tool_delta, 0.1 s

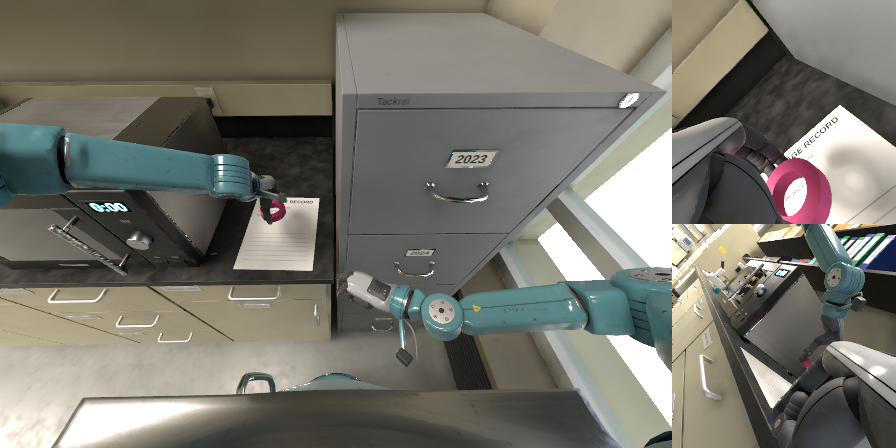R 13 516 213, -49 82 30, -70 -57 43, 0, tips 21 44 81, 17 48 125, 6 43 75. L -176 453 421, 0 100 0, 2 0 -100, 60, tips 15 -8 124, 21 -84 125, 4 -82 125. Camera 1450, 0 78 63, 100 0 0

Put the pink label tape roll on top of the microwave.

R500500500t500500500i500500500m500500500 L490501448500500500485t501489499i500508500m500503500
